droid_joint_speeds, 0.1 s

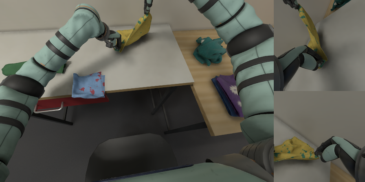R joints 90 47 -44 88 87 -105 92, 663 -123 1012, 7 13 -99, 99 -9 6, 0, tips 11 43 100, 17 40 102, 4 47 104. L joints 74 31 -40 88 78 -89 43, 619 21 871, 1 -1 -100, -77 64 -1, 0, tips 12 -44 100, 18 -46 105, 4 -43 103. Torso joints 155. Base. Head -8 50. Camera 194 -11 1244, 43 -9 -90, -13 -99 3

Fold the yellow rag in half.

[0.00, 0.00, 0.00, -0.01, 0.00, 0.00, -0.01, 1.00, 0.000, 0.000, 0.000, 0.000, 0.000, 0.000, 0.000, 0.000, 0.000, 0.12, 0.01, 0.01, 0.00, 0.12, -0.11, 0.08, 1.00, 0.000, 0.000, 0.000, 0.000, 0.000, 0.000, 0.000, 0.000, 0.000, 0.000, 0.000, 0.000, 0.00, 0.00, 0.00]
